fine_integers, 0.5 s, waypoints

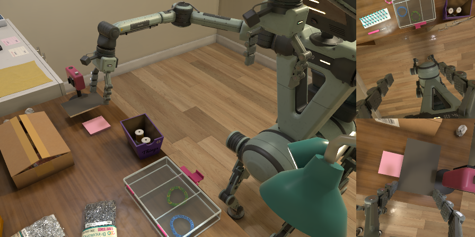R 688 -468 62, 31 0 -95, 0 -100 0, 93. L 473 91 332, 0 0 -100, 0 -100 0, 116. Camera 1009 451 680, -47 -63 -62, -80 60 0
68818,-46786,6207,30999,-17,4907,9290,47255,9100,33176,31413,-8,-8,11599

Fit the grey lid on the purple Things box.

68626,-38786,12872,30596,-2813,4861,8586,47251,9094,33178,31408,-6,-4,11600
